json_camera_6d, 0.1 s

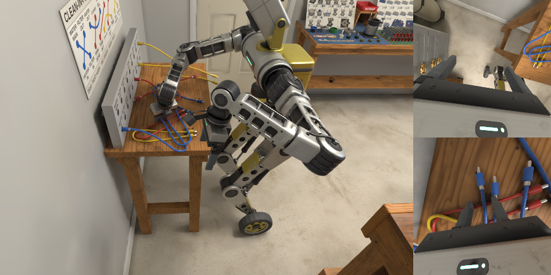R -214 -92 1221, -29 43 86, 81 -37 46, 41. L -1 42 798, -24 73 65, -15 -68 71, 110. Base. Camera 1590, 4 -73 -69
{"right": {"position": [-0.214, -0.092, 1.221], "rotation": [-0.513, -0.825, 0.237, 0.809, -0.373, 0.455], "gripper": 0.041}, "left": {"position": [-0.001, 0.042, 0.798], "rotation": [-0.961, -0.073, -0.269, -0.148, -0.685, 0.714], "gripper": 0.110}, "base": [0.000, 0.000, 0.000]}

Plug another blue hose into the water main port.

{"right": {"position": [-0.213, -0.102, 1.218], "rotation": [-0.518, -0.821, 0.241, 0.809, -0.379, 0.449], "gripper": 0.038}, "left": {"position": [-0.001, 0.042, 0.798], "rotation": [-0.961, -0.072, -0.268, -0.148, -0.684, 0.714], "gripper": 0.110}, "base": [0.000, 0.000, 0.000]}
